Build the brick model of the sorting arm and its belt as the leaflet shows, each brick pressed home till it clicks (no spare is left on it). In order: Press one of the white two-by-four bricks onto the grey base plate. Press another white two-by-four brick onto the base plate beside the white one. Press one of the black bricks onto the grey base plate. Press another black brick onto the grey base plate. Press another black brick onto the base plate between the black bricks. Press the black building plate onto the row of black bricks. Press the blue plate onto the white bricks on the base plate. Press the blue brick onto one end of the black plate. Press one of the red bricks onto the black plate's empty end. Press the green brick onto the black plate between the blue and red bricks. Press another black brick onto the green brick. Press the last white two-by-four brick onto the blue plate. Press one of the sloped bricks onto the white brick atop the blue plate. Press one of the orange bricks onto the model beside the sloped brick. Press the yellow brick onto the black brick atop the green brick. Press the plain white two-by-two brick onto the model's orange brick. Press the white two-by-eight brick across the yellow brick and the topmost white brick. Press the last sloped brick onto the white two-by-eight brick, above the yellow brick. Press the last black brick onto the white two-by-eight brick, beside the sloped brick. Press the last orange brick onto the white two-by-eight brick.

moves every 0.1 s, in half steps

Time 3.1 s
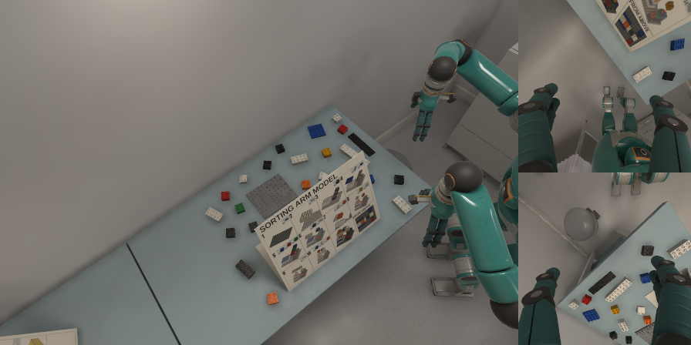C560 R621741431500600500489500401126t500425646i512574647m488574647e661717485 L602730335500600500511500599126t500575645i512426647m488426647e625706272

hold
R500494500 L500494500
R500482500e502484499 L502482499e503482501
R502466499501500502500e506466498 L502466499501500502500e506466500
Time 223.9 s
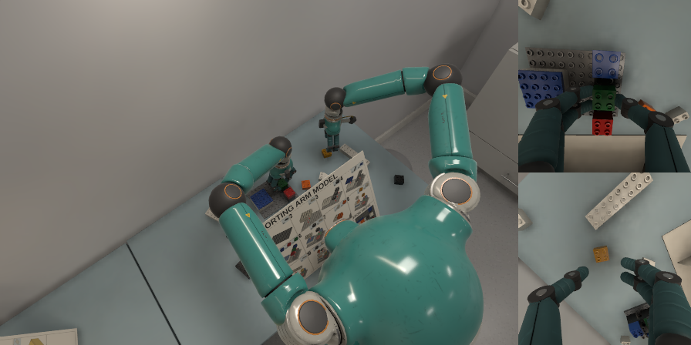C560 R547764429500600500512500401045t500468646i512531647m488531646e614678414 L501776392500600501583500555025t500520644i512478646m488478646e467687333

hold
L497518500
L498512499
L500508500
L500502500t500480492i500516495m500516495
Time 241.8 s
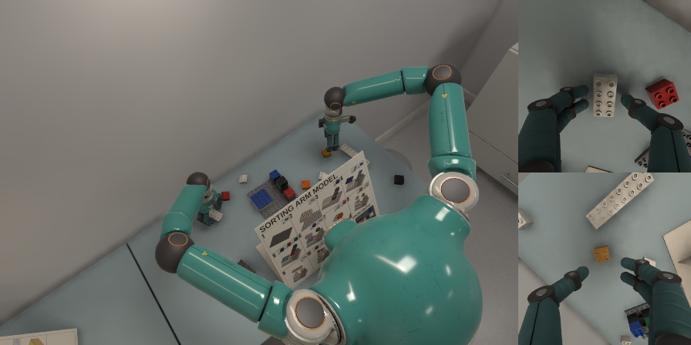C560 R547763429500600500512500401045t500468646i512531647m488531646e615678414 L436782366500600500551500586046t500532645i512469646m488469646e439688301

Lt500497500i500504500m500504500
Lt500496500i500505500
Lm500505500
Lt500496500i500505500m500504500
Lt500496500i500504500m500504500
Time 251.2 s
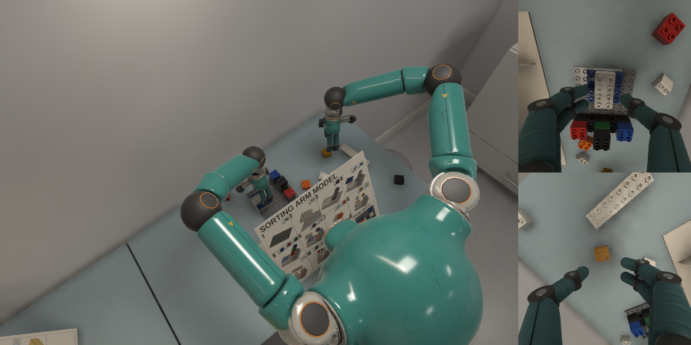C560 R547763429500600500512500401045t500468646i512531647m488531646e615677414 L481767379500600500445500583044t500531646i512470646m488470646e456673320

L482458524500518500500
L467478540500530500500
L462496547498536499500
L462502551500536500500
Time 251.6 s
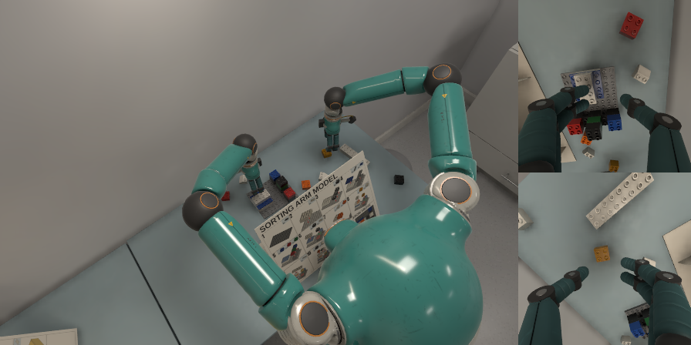C560 R547763429500600500512500401045t500468646i512531647m488531646e615677414 L475763386500600500461500592044t500531646i512470646m488470646e456675321

L462506551500538500500
L462508551500538500500
L464508548502536501500
L466512545502534501500
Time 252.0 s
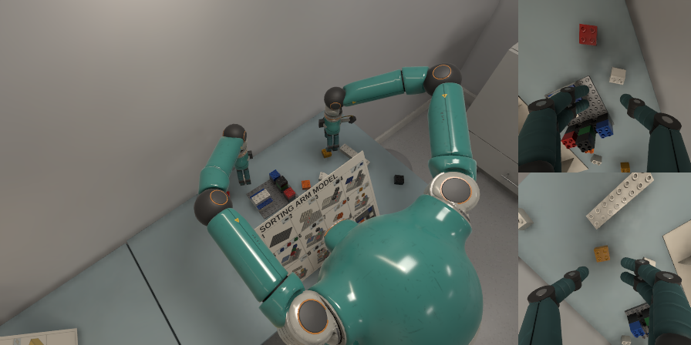C560 R547763429500600500512500401045t500468646i512531647m488531646e615677414 L467764397500600499488501599044t500531646i512470646m488470646e460684327

L472524537502530501500
L480538527502522501500
L490542517502512501500
L497540508
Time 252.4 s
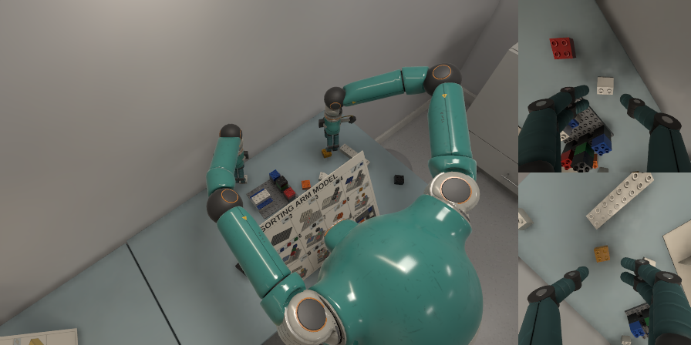C560 R547763429500600500512500401045t500468646i512531647m488531646e615677414 L462772404500600500505500600044t500531646i512470646m488470646e465693332

L500532503
L500520500
L500510500
L501508498
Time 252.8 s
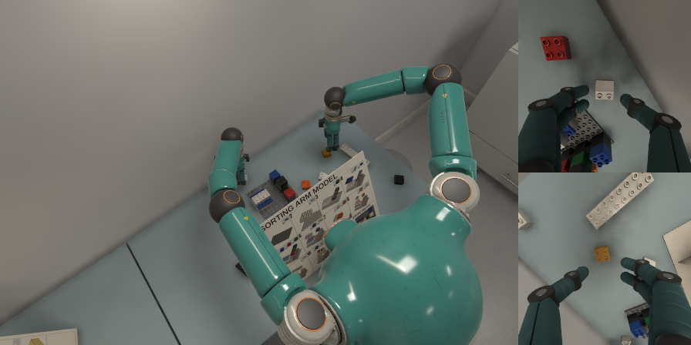C560 R547763429500600500512500401045t500468646i512531647m488531646e615677414 L462776404500600500505500600044t500531646i512470646m488470646e466696332

hold
L498502499
hold
hold
hold
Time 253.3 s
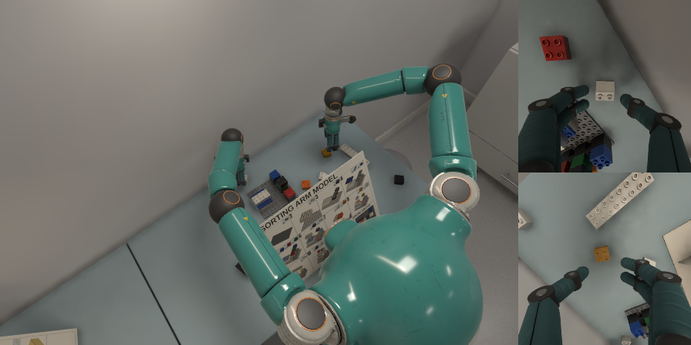C560 R547763429500600500512500401045t500468646i512531647m488531646e615677414 L462776404500600500505500600044t500531646i512470646m488470646e466696332

L502510501
L503520500
L503524500498498499500
L502522501
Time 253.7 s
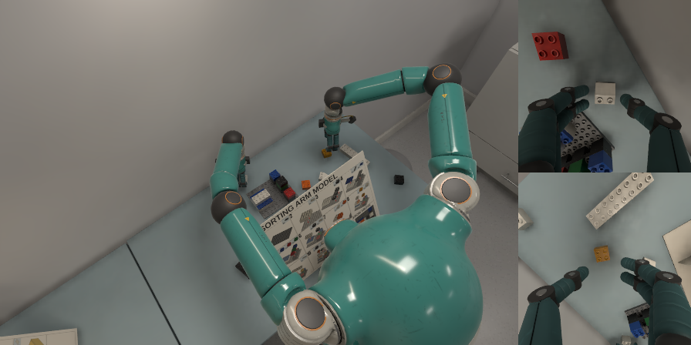C560 R547763429500600500512500401045t500468646i512531647m488531646e615677414 L462780404500600500504500600044t500531646i512470646m488470646e466699333

L502520501500498500500
L502518501
L502514501
L502510501
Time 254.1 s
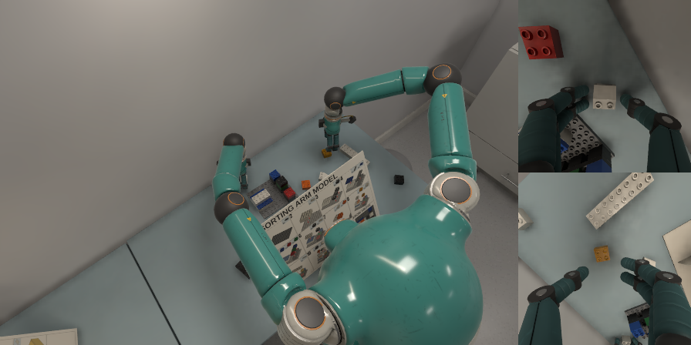C560 R547763429500600500512500401045t500468646i512531647m488531646e615677414 L463784404500600500503500600044t500531646i512470646m488470646e468702333

hold
L500502500
Lt500496500i500503500m500504500
Lt500495500i500504500m500505500
Lt500495500i500504500
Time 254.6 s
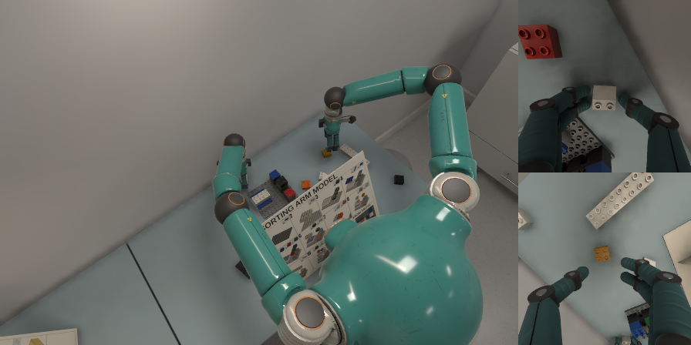C560 R547763429500600500512500401045t500468646i512531647m488531646e615677414 L463784404500600500503500600037t500527646i512473646m488473646e468702333

Lt500495500i500504500m500505500
Lt500495500i500504500m500505500
Lt500495500i500504500
Lt500495500i500504500m500505500
Lt500499500i500499501m500501500
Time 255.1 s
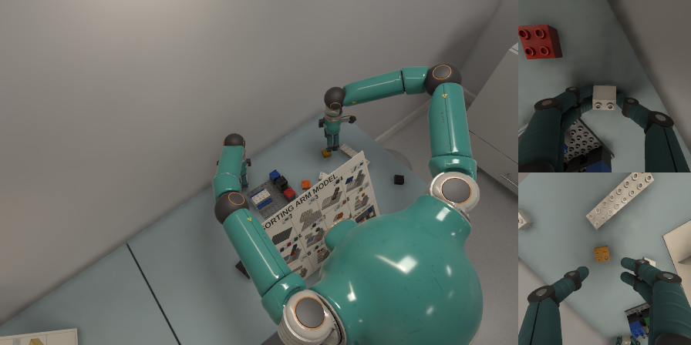C560 R547763429500600500512500401045t500468646i512531647m488531646e615677414 L463784404500600500503500600029t500523646i512477646m488477647e468702333

Lt500489496i500507498m500508498
Lt500479491i500515495m500516494
Lt500472487i500521492m500522492
hold
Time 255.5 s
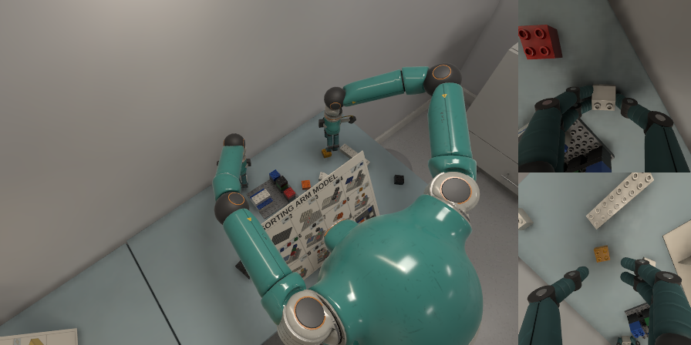C560 R547763429500600500512500401045t500468646i512531647m488531646e615677414 L463784404500600500503500600026t500520645i512477646m488478646e468702333

Li500521493m500522492
Li500521492
hold
L500498500
L500486500
L498470499
L497454500
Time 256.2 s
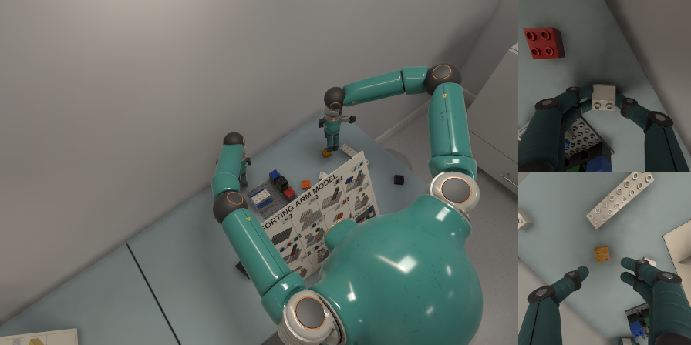C560 R547763429500600500512500401045t500468646i512531647m488531646e615677414 L463781404500600500503500600025t500520645i512478646m488478646e467700333

L500442497500498500500
L506430489500494500500e481438486
L514430478500486500500
L523454462500476500500
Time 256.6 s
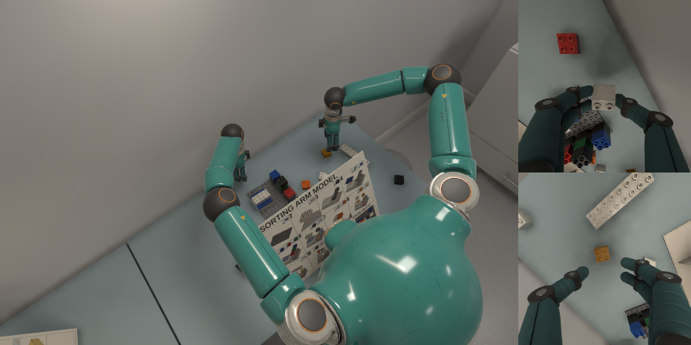C560 R547764429500600500512500401045t500468646i512531647m488531646e615677414 L464767402500600500498500600025t500520645i512478646m488478646e463687330

L529482452498468499500
L531498446498464499500
L531502446498462499500
L532502447498464499500
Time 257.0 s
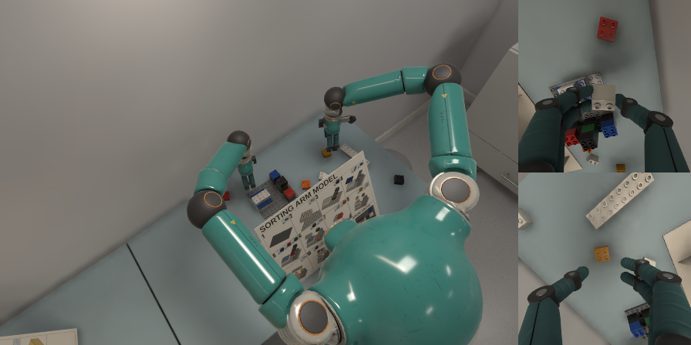C560 R547763429500600500512500401045t500468646i512531647m488531646e615677414 L470765390500600500472500596025t500520645i512478646m488478646e457678323

L530500450500466500500
L526502455500468500500
L524504461498472499500
L518510469498478499500
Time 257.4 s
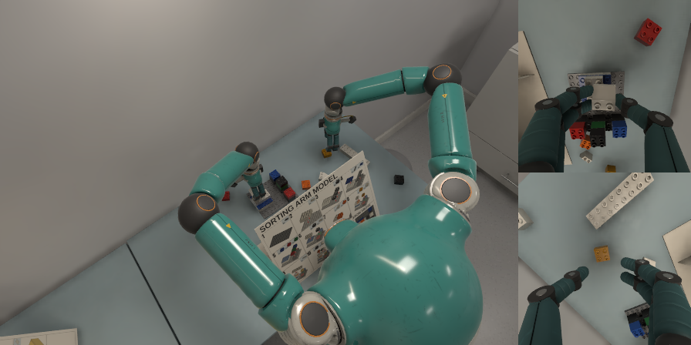C560 R547763429500600500512500401045t500468646i512531647m488531646e615677414 L477766380500600500451500587025t500520645i512478646m488478646e454672318

L511514478500484500500
L507516488
L504516495
L500512497498500499500
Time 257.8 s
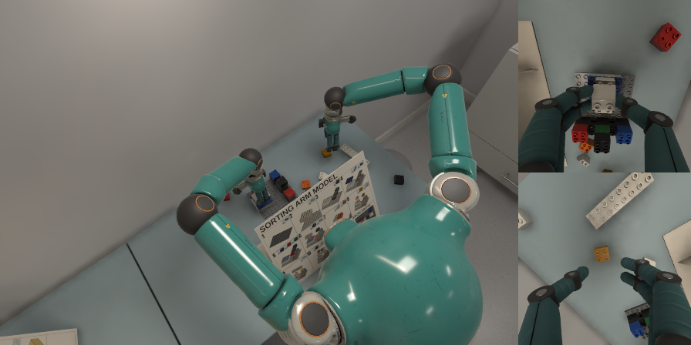C560 R547763429500600500512500401045t500468646i512531647m488531646e615677414 L478769377500600500445500583025t500520645i512478646m488478646e454672318

hold
L497502500
hold
hold
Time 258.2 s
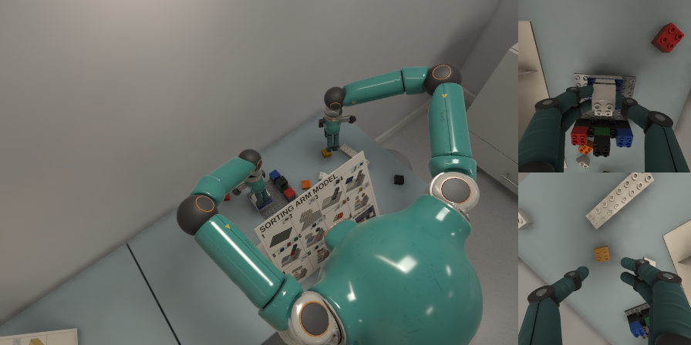C560 R547763429500600500512500401045t500468646i512531647m488531646e615677414 L478770377500600500444500583025t500520645i512478646m488478646e454673318

hold
L500502500500502500500
L500504500500504500500
L499504502
L499502502500502500500
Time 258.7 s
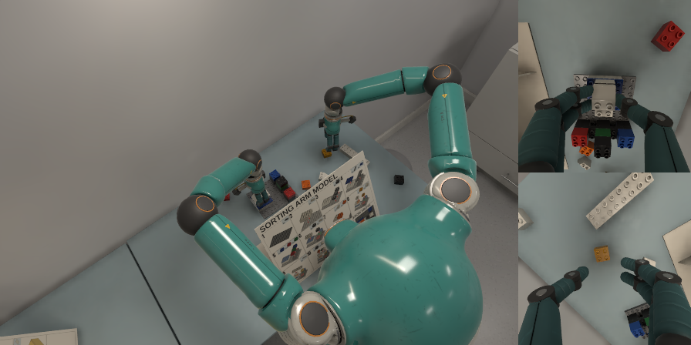C560 R547763429500600500512500401045t500468646i512531647m488531646e615677414 L478770377500600500446500584025t500520645i512478646m488478646e454674318

hold
hold
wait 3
L500502500t500475489i500521492m500523491
hold
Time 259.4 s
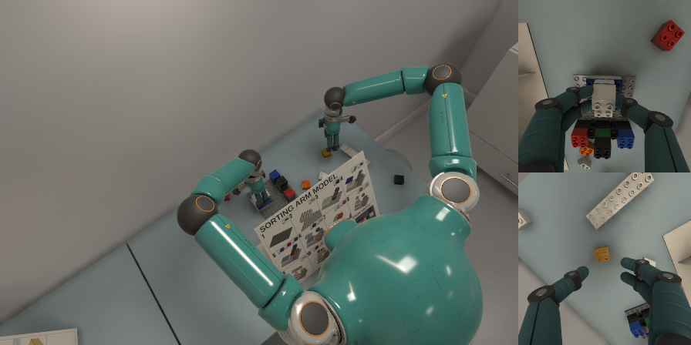C560 R547763429500600500512500401045t500468646i512531647m488531646e615677414 L478771377500600500446500584025t500520645i512478646m488478646e454674318

L498504499
hold
L498504499
L500506497
L501506498
L500506500
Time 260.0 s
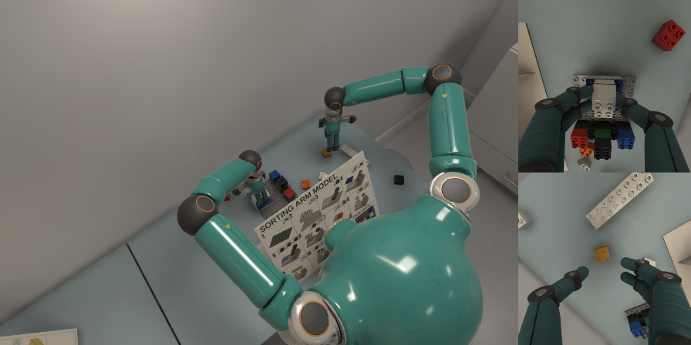C560 R547763429500600500512500401045t500468646i512531647m488531646e615677414 L478771377500600500446500584025t500520645i512478646m488478646e454674318

hold
hold
L500510500
L498512499
L498514499
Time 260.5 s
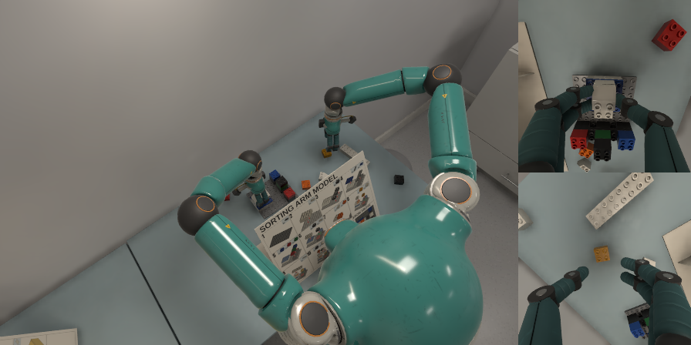C560 R547764429500600500512500401045t500468646i512531647m488531646e615677414 L478772377500600500446500584025t500520645i512478646m488478646e454675318

L500514500
L500516500e505502506
L500518500
L500520500
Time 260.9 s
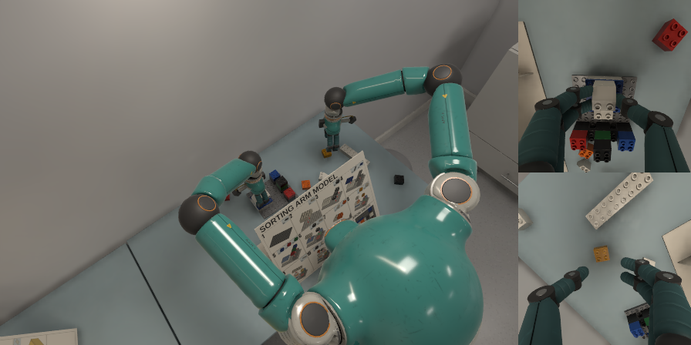C560 R547763429500600500512500401045t500468646i512531647m488531646e614677414 L478772377500600500446500584025t500520645i512478645m488479646e454674319

L500522500t500474487i500520493m500521492
L500524500
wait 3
L500516500
L498510499
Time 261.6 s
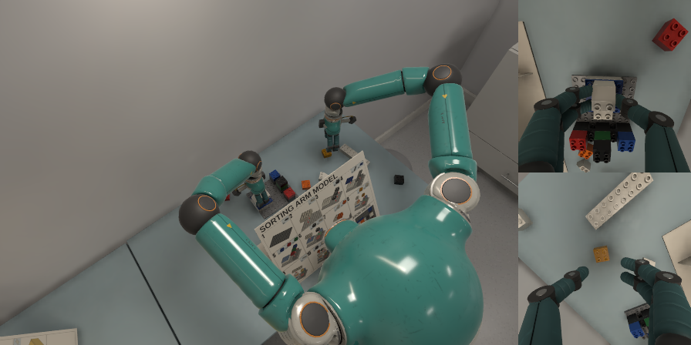C560 R547764429500600500512500401045t500468646i512531647m488531646e614678414 L478772377500600500446501584025t500520644i512478645m488478645e454674319

L498506499
L498502499t500480492i500515495m500516495
Lt500493498i500505499m500506499
L500502500t500501500i500499500m500499500
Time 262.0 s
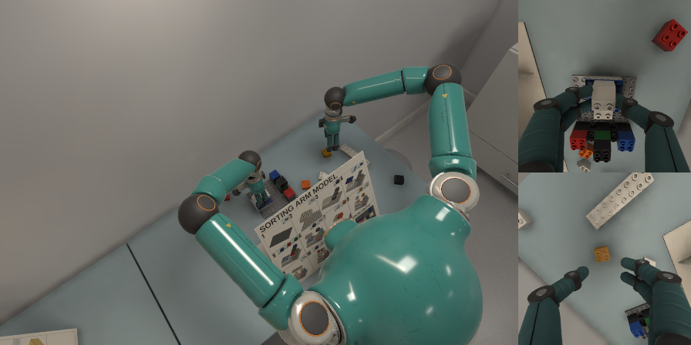C560 R547763429500600500512500401045t500468646i512531647m488531646e615677414 L478772377500600500446501584027t500521645i512477646m488477646e454674318

Lt500502500i500498500m500498500
Lt500503500i500497500m500497500
Lt500503500i500496500m500496500
Lt500508500i500494500m500494500
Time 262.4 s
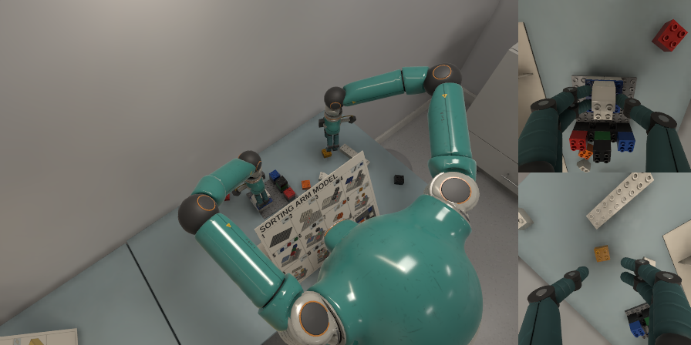C560 R547763429500600500512500401045t500468646i512531647m488531646e615677414 L478772377500600500446500584034t500525645i512473646m488474646e454674318

Li500496501
Lt500506501i500497501
Lm500498501
hold
hold
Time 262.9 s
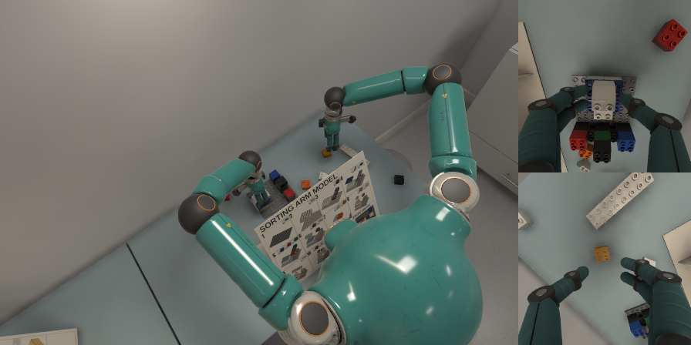C560 R547763429500600500512500401045t500468646i512531647m488531646e615677414 L478772377500600500446500584046t500532646i512469647m488469647e454674319

L500488500
L501472498
L500456497500502500500
L496450495500506500500
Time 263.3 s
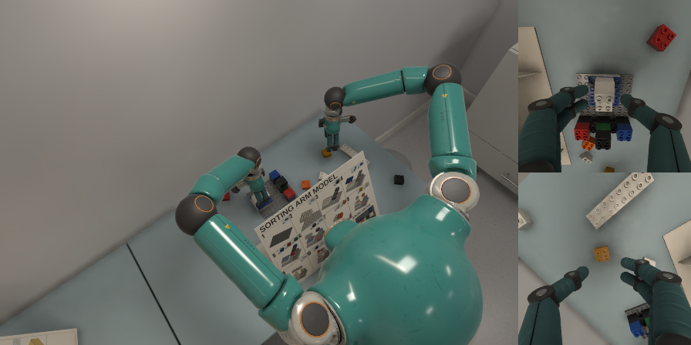C560 R547763429500600500512500401045t500468646i512531647m488531646e615677414 L478766377500600500447500585046t500532646i512469647m488469647e454671317

L482456477500516500500
R498502499 L467464458500526500500
R491502488 L458476449500534500500
R482504474500502500500 L457484448500536500500
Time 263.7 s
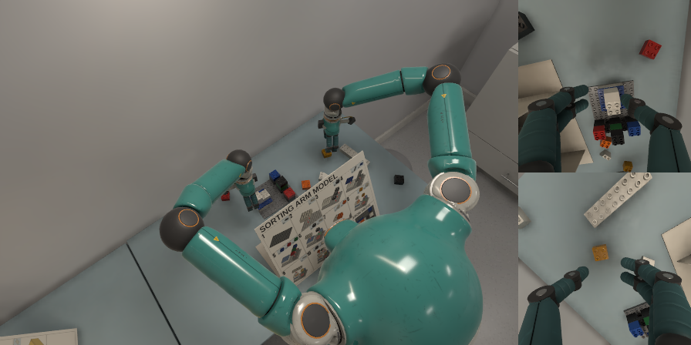C560 R546764427500600500512500401045t500468646i512531647m488531646e614677414 L470758368500600500466500594046t500532646i512469647m488469647e448666307

R475506464 L458490446500536500500
R471508456 L458490446500536500500
R469506452500502500500 L458490446498536499500e476494442
R468506453 L457492448497536500500
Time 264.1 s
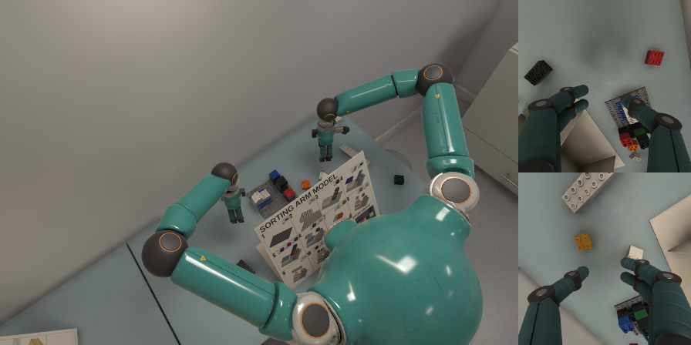C560 R539765418500600500510500401045t500468646i512531647m488531646e609678414 L461756356500600500493500600046t500532646i512469647m488469647e442665293

R468508453 L456490449499536502500
R469506454499502502500e466496499 L456490449500536500500
R469506452 L455490446500536500500
R469506452500502500500 L455492446500536500500
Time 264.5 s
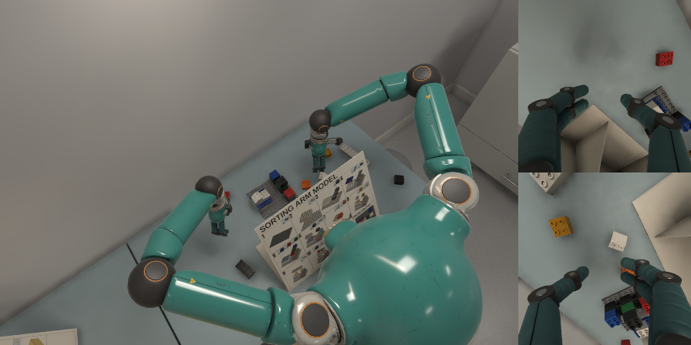C560 R532766408500600500509500400045t500468646i512531647m488531646e601677414 L451753345500600501520499598046t500532646i512469647m488469647e437665279

R470506453 L456490449498534499500
R469508454 L458492453498532499500e495500446
R469512454500502500500 L464492458499530502500
R472516457 L469494462499528502500
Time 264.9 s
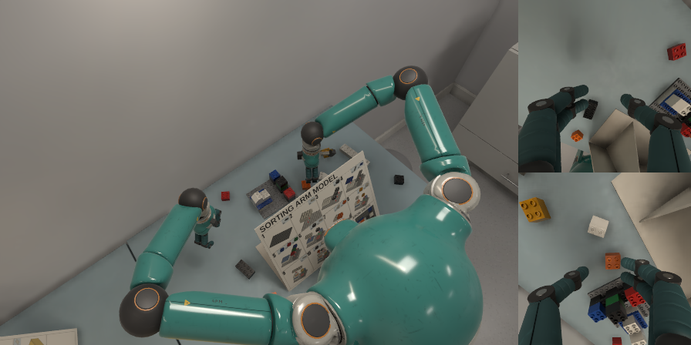C560 R526768398500600501508501400045t500468646i512531647m488531646e592677413 L443751335500600500543500590046t500532646i512469647m488469647e436666267

R481528468 L472498467500522500500
R488532483 L476494475500518500500
R495530494 L484494481500514500500
R500520500 L491496488500508500500
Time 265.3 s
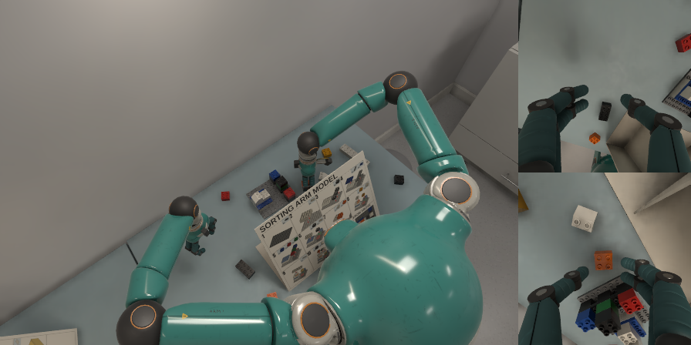C560 R523774394500600500508500400045t500468646i512531647m488531646e587681413 L438750330500600500554500584046t500532646i512469647m488469647e435667260

R502512501 L495498494500504500500
R500506500
R500504500 L498500499
hold
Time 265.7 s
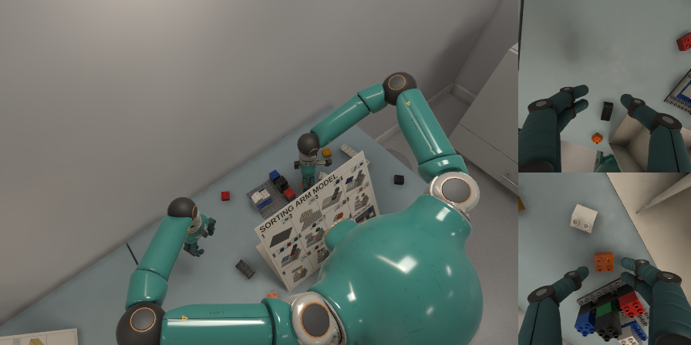C560 R524776394500600500508500400045t500468646i512531647m488531646e587682413 L438750329500600500555500584046t500532646i512469647m488469647e435667258

hold
L501500498500502500500
hold
L500500500
hold
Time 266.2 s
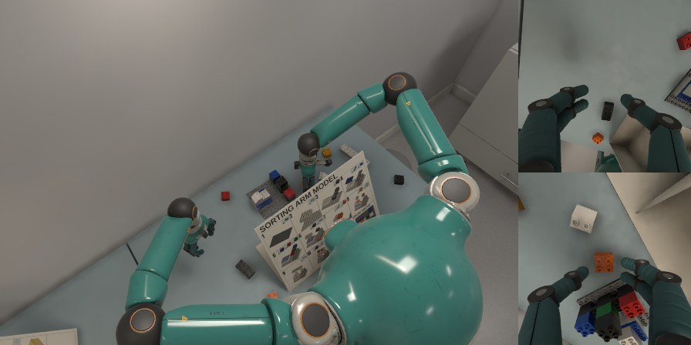C560 R524776394500600500508500400045t500468646i512531647m488531646e587682413 L438750329500600500555500583046t500532646i512469647m488469647e436667258

R499508502
R499516502
R502522501
R502522501500502500500
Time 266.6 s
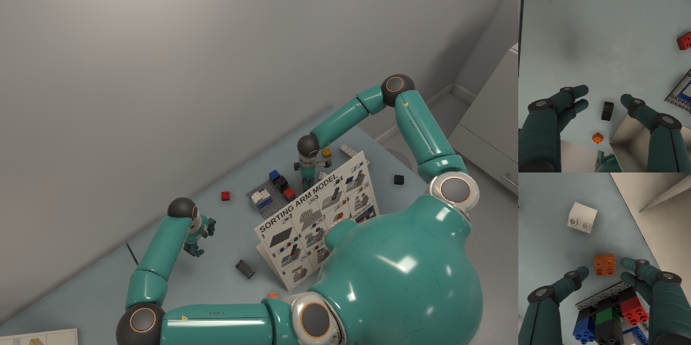C560 R524779395500600500508500400045t500468646i512531647m488531646e586684413 L438750329500600500555500583046t500532646i512469647m488469647e435667258

R502518501
R502514501
R500510500
R500508500
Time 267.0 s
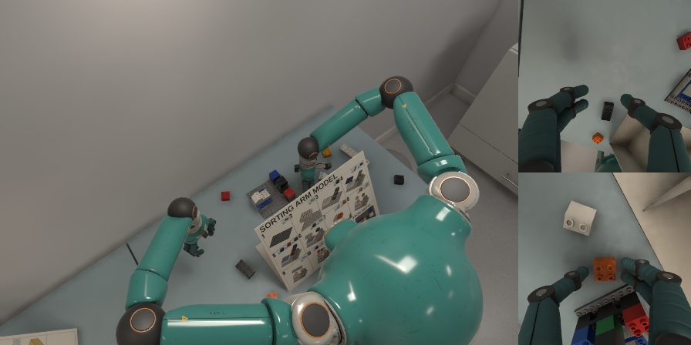C560 R524782395500600500507500400045t500468646i512531647m488531646e586686413 L438750329500600500555500583046t500532646i512469647m488469647e435667258

hold
R500502500
Rt500505500i500496500m500497501
Ri500495500m500496501
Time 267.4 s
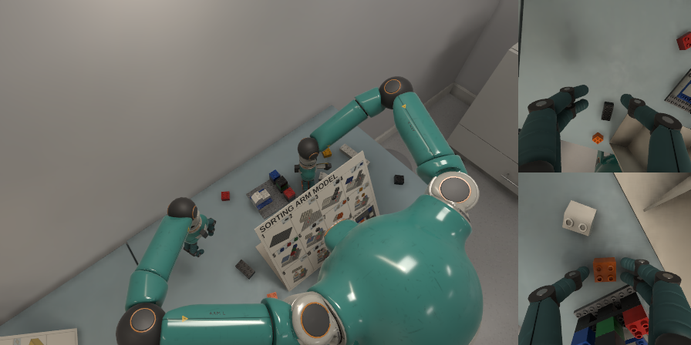C560 R524783395500600500507500400042t500471646i512529647m488530647e586687413 L438750329500600500555500583046t500532646i512469647m488469647e435667258

Rt500505500m500496500
Rt500505500i500495500m500495500
Rt500505500i500495500m500494500
Rt500505500i500495500
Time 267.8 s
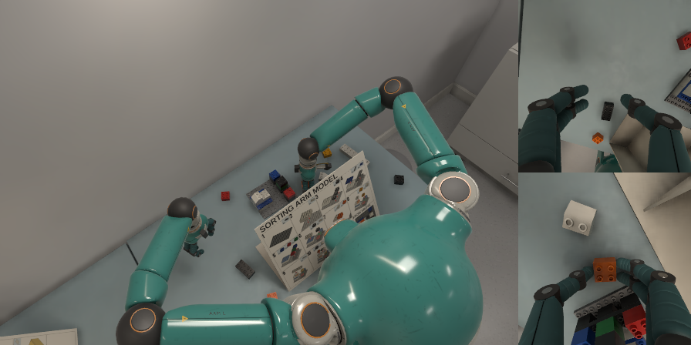C560 R524783395500600500507500400030t500476646i512524647m488524647e586687413 L438750329500600500555500583046t500532646i512469647m488469647e435667258

Rt500505500i500495500m500495500
Rt500502500i500499500m500499500
Rt500511496i500492498m500491497
Rt500521490i500484494m500484494
Rt500528486i500479491m500478491
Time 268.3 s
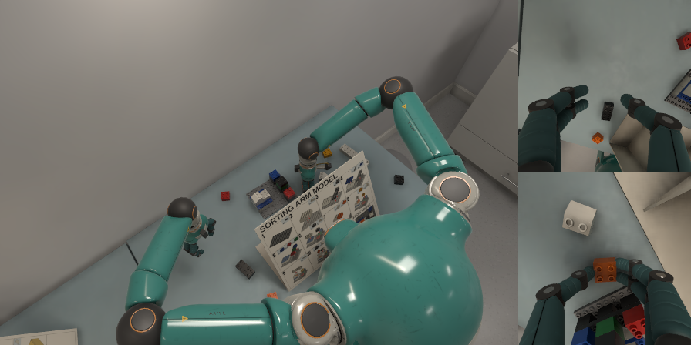C560 R524783395500600500507500400026t500479645i512522646m488522646e586687413 L438750329500600500555500583046t500532646i512469647m488469647e435667258

Ri500479492
Rt500526488i500478492m500478492
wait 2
R500486500
R500470500
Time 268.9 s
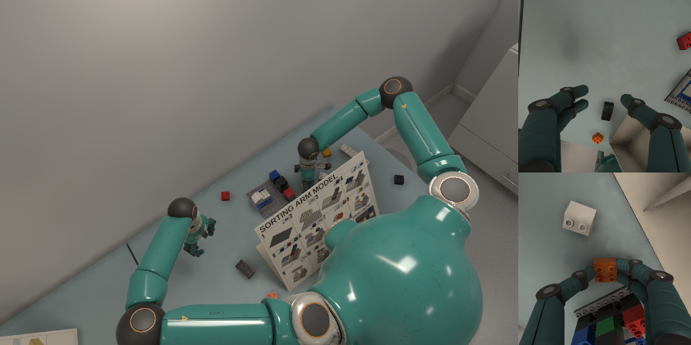C560 R524782395500600500507500400025t500480645i512522646m488522646e586686413 L438750329500600500555500583046t500532646i512469647m488469647e435667258

R498452499e510468497
R501442498
R500428500
R494424501498498499500
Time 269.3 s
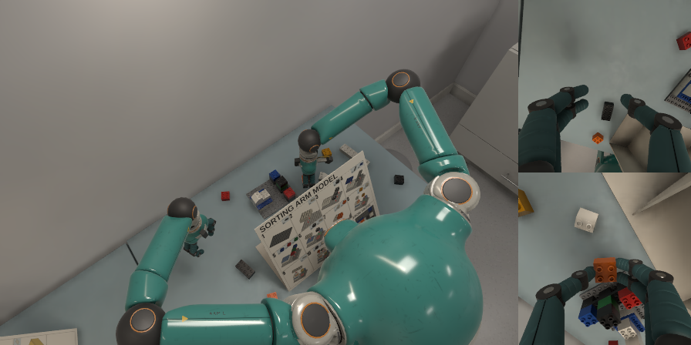C560 R524769395500600500507500400025t500480645i512522646m488522646e589679413 L438750329500600500555500583046t500532646i512469647m488469647e435667258

R473434492498490499500
R448456483500480500500
R430480477500474500500e436496482
R421494476500470500500
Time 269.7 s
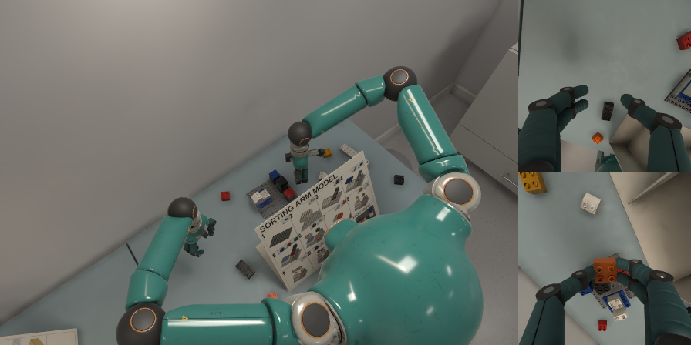C560 R514759392500600500520500402025t500480645i512522646m488522646e582675410 L438750329500600500555500583046t500532646i512469647m488469647e435667258

R415500474500468500500
R412500474500468500500
R418500473500470500500
R423500473502472501500
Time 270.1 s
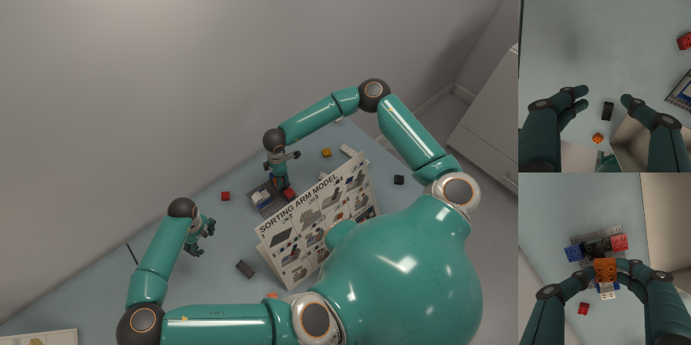C560 R496759386501600499542499409025t500480645i512522646m488522646e565679404 L438750329500600500555500583046t500532646i512469647m488469647e435667258

R435510477502476501500
R450522483500482503500
R473532492499490502500
R490534500
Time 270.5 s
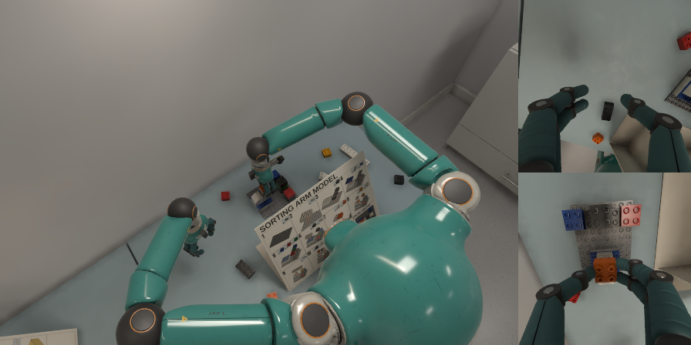C560 R485762382500600500554500416025t500480645i512522646m488522646e555684398 L438750329500600500555500583046t500532646i512469647m488469647e435667258

R499528502
R500518500502500501500
R503510500
R503506500
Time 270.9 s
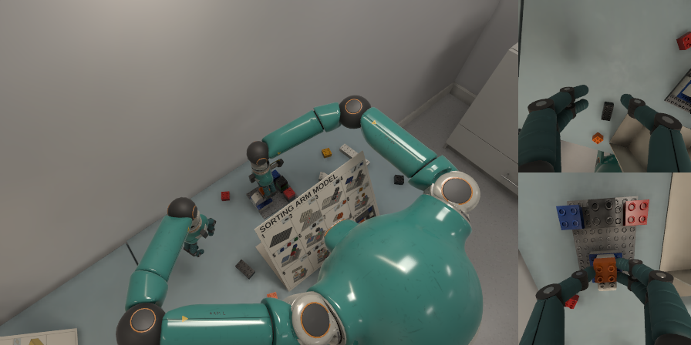C560 R485767382500600500555500416025t500480645i512522646m488522646e554687398 L438750329500600500555500583046t500532646i512469647m488469647e435667258

R502504501
hold
hold
hold
R498502499
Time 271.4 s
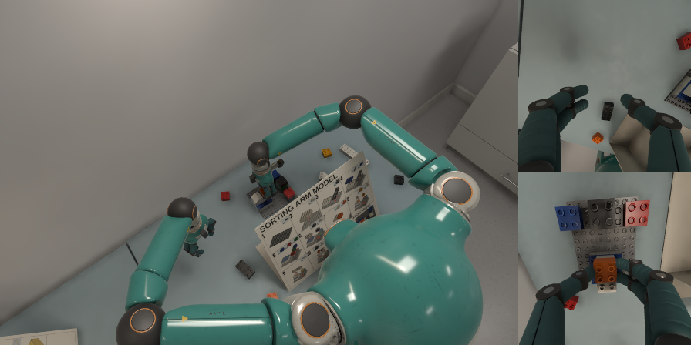C560 R485768382500600500554500416025t500480645i512522646m488522646e554687398 L438750329500600500555500583046t500532646i512469647m488469647e435667258

R495506496500498500500
R496506495
hold
R498502499
